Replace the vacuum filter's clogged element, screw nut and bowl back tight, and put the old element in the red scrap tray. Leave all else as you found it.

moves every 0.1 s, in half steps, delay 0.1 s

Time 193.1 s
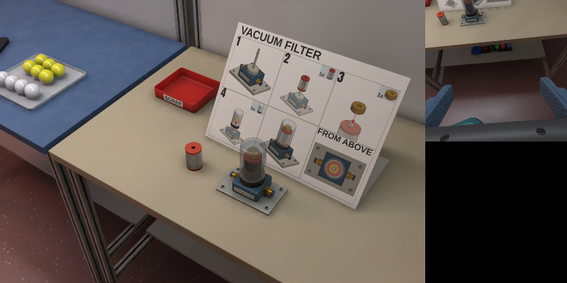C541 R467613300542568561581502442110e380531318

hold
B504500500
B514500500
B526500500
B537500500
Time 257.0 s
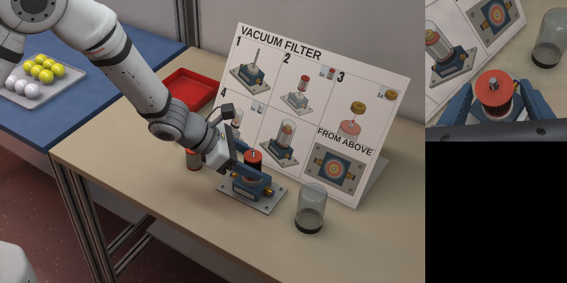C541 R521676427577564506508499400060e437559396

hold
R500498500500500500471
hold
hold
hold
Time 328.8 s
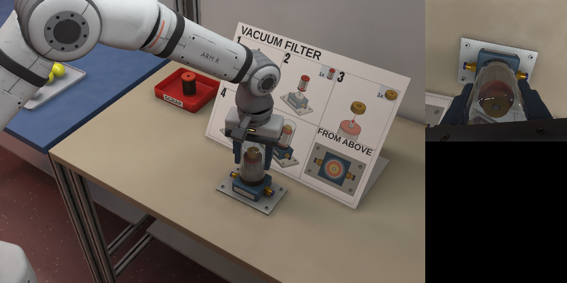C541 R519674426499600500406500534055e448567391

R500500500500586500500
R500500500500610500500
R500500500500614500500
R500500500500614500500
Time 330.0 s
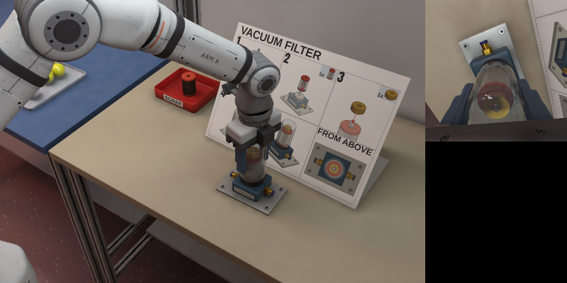C541 R518675426500600501585500553055e448567391

R498500499500614500500
R498500499500614500500
R498500499500614500500
R500500500500614500500
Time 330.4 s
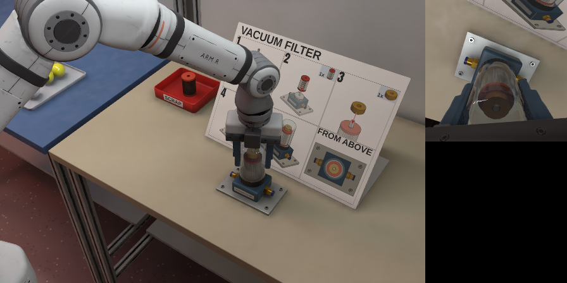C541 R518675426501600500597500474055e448567391

R501500498500606500500
R500500500500568500500
hold
R500500500500504500500
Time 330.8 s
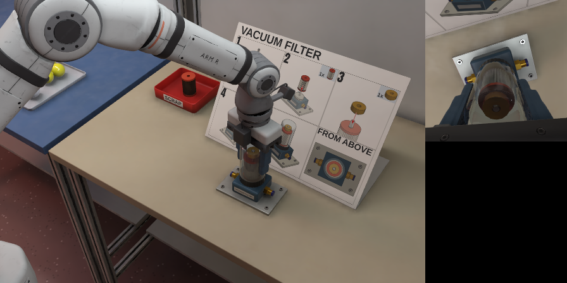C541 R518675426501600500565500424055e448567391

hold
R500500500500500500514
R500500500500494500510
R500500500500482500500
R500500497500446500500
R500500497500410500500
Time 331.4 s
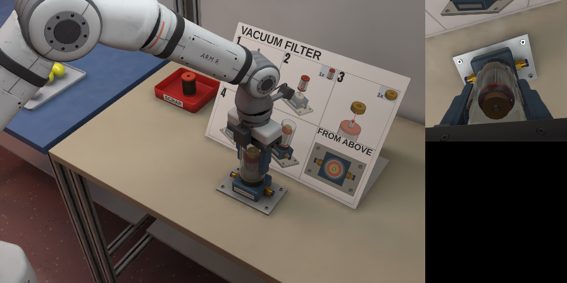C541 R518675426501600500569500427055e448567391

R500500497500390500500
R498500499500386500500
R498500499500386500500
R500500500500386500500
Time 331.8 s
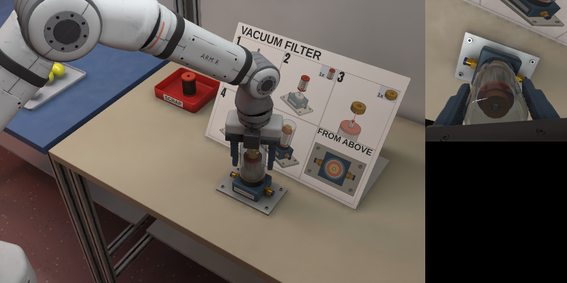C541 R518675426501600500600500490065e448567391

R500498500500386500500
R500500500500386500500
R500500500500386500500
R500500500500386500500
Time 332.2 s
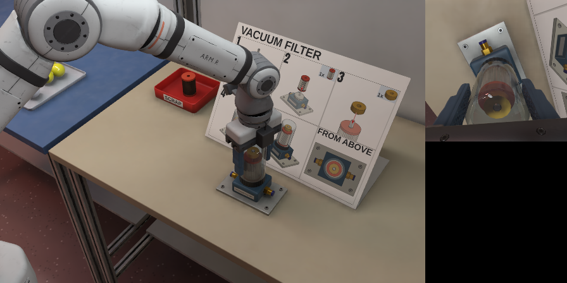C541 R518675426500600501575499566065e448567391

R500498500500386500500
R500500500500386500500
R500500500500386500500
R500500500500384500500
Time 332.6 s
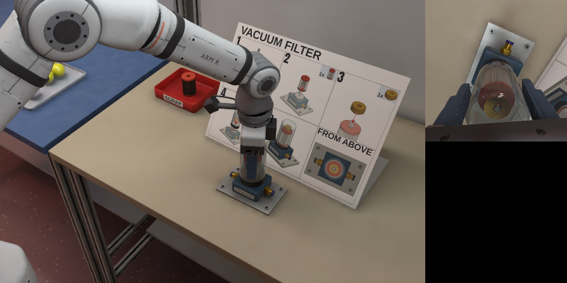C541 R518675426500600501503499600065e448567391

R500498500500384500500
R500498500498386499500
R500500500498386499500
R499500502500394500500
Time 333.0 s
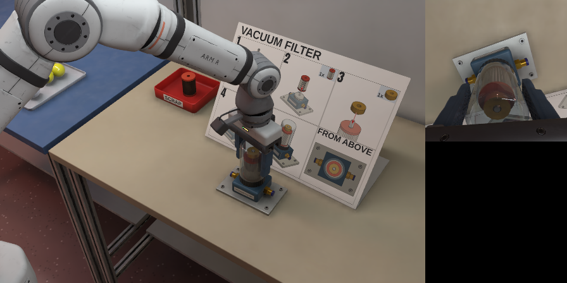C541 R519675426500600500429500570065e448567391

R500500500500432500500
R500498500500472500500
hold
hold
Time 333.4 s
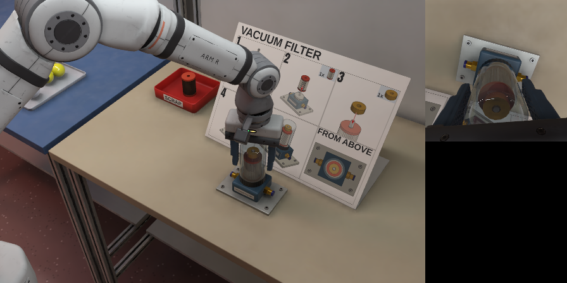C541 R519675426500600500403500526065e448567391

R500500500500502500460
R500500500500502500460
R500500500500500500460
R500500500500500500460
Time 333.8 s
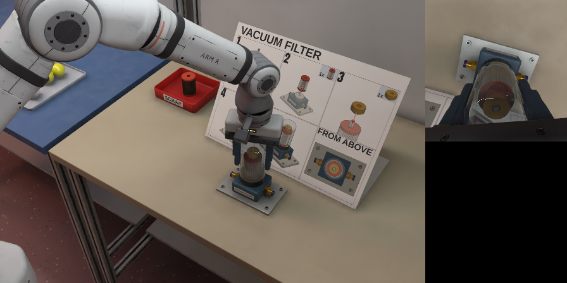C541 R519675426500600500404500527056e448567391

R500500500500508500490
R500500500500548500490
R500500500500594500490
R500500500500618500500
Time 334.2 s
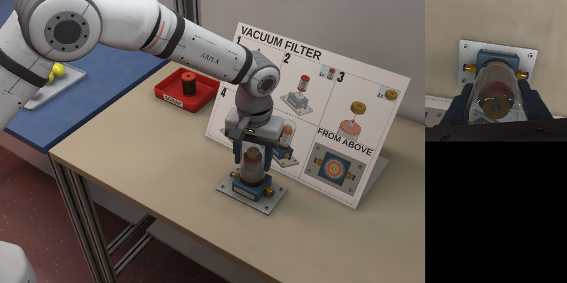C541 R519675426500600500412500547055e448567391

R500502500500622500500
R500500500500622500500
R500500500500622500500
R502500501500622500500
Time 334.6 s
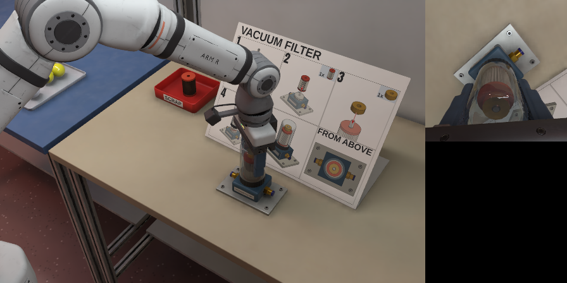C541 R518675426500600500479500598055e448567391

R502500501500622500500
R501500498500622500500
R501500498500622500500
R501500498500622500500
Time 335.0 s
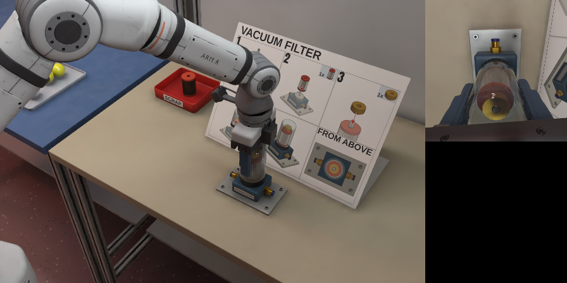C541 R518675426500600500562500579055e448567391

R501500498500622500500
R500500500500622500500
R500500500500618500500
R500500500500598500500
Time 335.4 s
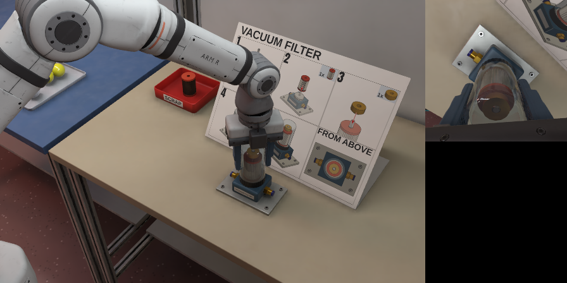C541 R518675426500600500600500503055e448567391

R500500500500578500500
R498500499500568500500
R498500499500566500500
R498500499500572500500
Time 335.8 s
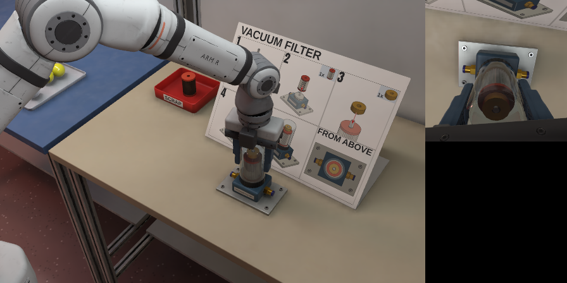C541 R518675426500600500589500454056e448567391

R498500499500570500490
R498500499500548500490
R500500500500524500490
R500500500500510500490
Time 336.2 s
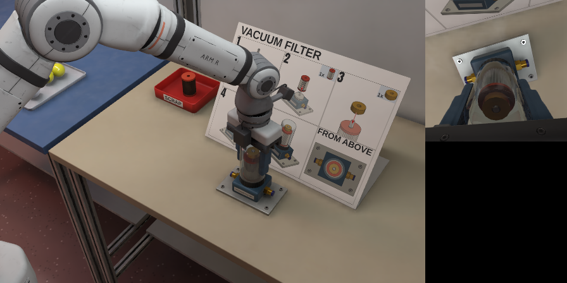C541 R518675426501600500567500426055e448567391

R500500500500506500490
hold
hold
R500500500500506500530
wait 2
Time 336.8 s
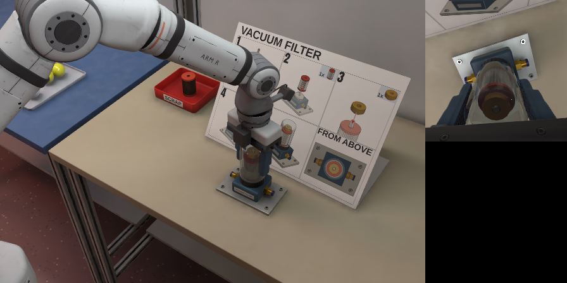C541 R518675426500600500566500425064e448567391

hold
hold
hold
R500496500
R500480500
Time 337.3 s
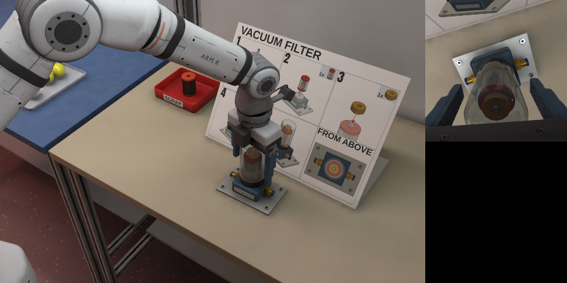C541 R518675426500600500565500424085e448567391

R499456502
R500428500
R501410496
R496402489
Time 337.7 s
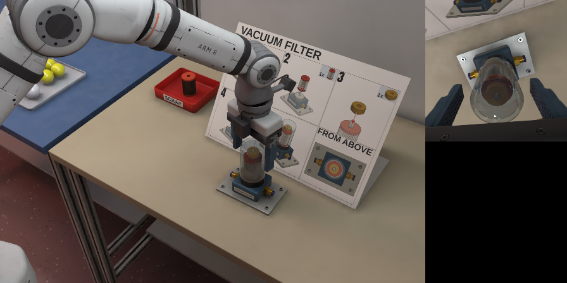C541 R518667427501600500565500424085e446564390

R487402485501500496500
R465416480512500479500
R442434473521500460500
R427446466525500451500
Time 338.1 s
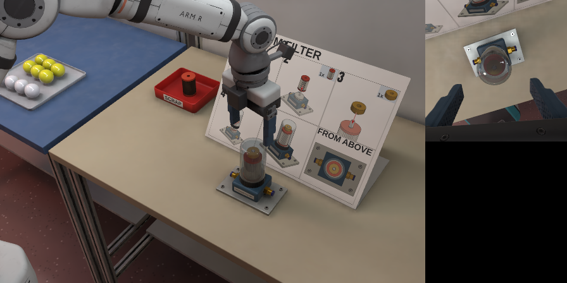C541 R515648424507600503565498424085e435552384

R430456466524500450500
R446470475518500464500
R461480485512500479500
R481490492505500491500
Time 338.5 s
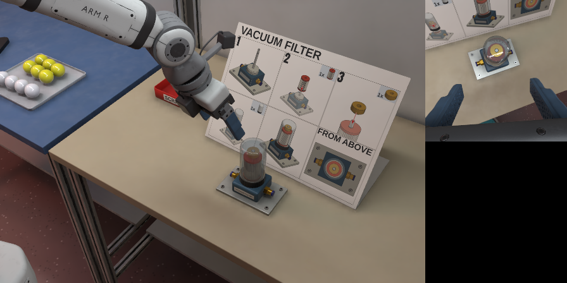C541 R501639417538590519563490423085e409536371

hold
R500500500500500500500
hold
hold
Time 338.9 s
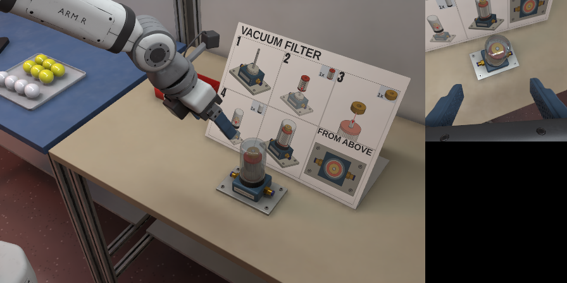C541 R499637416542588521562489422085e405534369

hold
hold
hold
hold
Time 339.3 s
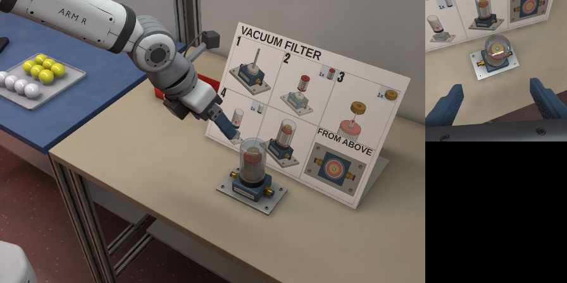C541 R499638416542588521562489422085e405534369

hold
hold
hold
hold
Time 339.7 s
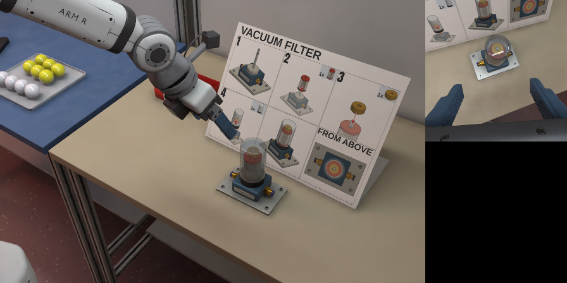C541 R499638416542588521562489422085e405534369

done
